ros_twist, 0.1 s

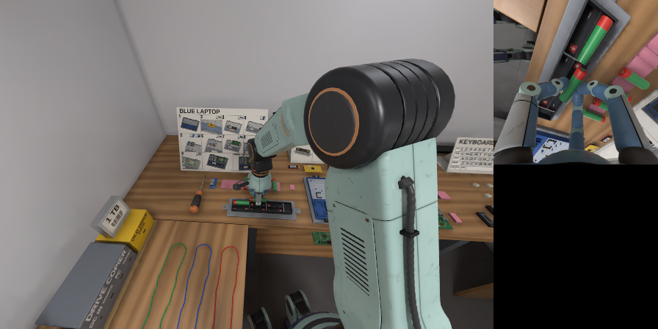R 424 -8 52, 0 0 -100, 91 -42 0, 10, tips 0 -20 145, 6 8 142, -6 8 142. Base. Camera 53 181 637, 67 -25 -70, -35 -94 0

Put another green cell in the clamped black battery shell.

twist: {linear: {x: -0.008, y: 0.000, z: -0.013}, angular: {x: -0.04, y: 0.02, z: -0.01}}
gripper: {position: 0.000}
thumb: {thumb_x: 0.000, thumb_y: 0.000, thumb_z: 0.000}
index: {index_x: 0.000, index_y: 0.000, index_z: 0.000}
middle: {middle_x: 0.000, middle_y: 0.000, middle_z: 0.000}
cmd_vel: {linear: {x: 0.000, y: 0.000}, angular: {z: 0.00}}
